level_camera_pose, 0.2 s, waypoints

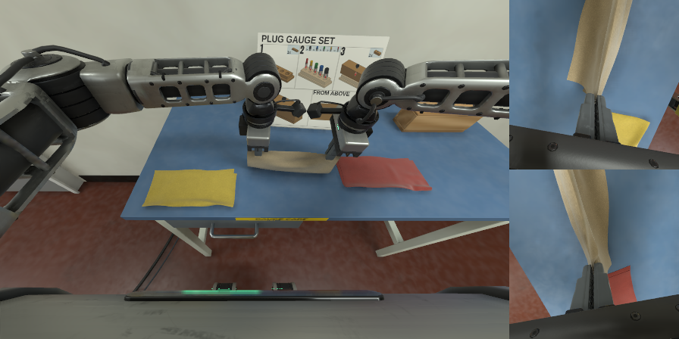R 208 354 305, 0 99 13, 7 -13 99, 3. L 11 352 318, 0 99 12, -7 12 -99, 2. Base. Head 0 54. Camera 1318, 0 81 58, 100 0 0
R552589326500599513507487599003 L503588329500599512493512401002 B500500500 E500500

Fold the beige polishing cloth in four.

R552594320500599513507487599001 L503593323500599512493512401005 E499500
